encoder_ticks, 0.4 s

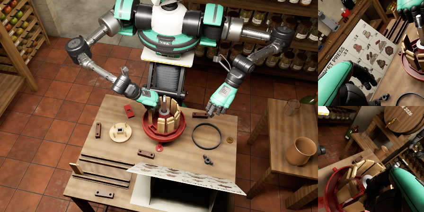R joints 84 34 -75 95 113 -76 -53, 423 0 212, -1 2 -100, -36 93 3, 3, tips 15 38 124, 24 56 125, 6 55 126, -10 43 56, -22 42 51. L joints 101 87 -83 124 94 -65 7, 424 271 275, 1 0 -100, -85 52 -1, 25, tips 15 -27 125, 24 -67 126, 6 -67 126, -10 -40 66, -22 -39 60. Torso joints 307. Base. Camera 1075 179 1146, -58 -12 -81, -21 98 0
3002,2432,1192,3125,3332,1185,1445,3,15,38,124,24,56,125,6,55,126,-10,43,56,-22,42,51,3202,3043,1101,3462,3121,1312,2126,25,15,-27,125,24,-67,126,6,-67,126,-10,-40,66,-22,-39,60,307,0,0,2048

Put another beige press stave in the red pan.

2989,2432,1188,3124,3323,1194,1438,0,17,53,119,23,50,123,5,48,122,-10,43,56,-22,42,51,3202,3043,1101,3462,3121,1313,2126,26,15,-27,125,24,-66,126,6,-67,126,-10,-40,66,-21,-39,60,307,0,0,2048
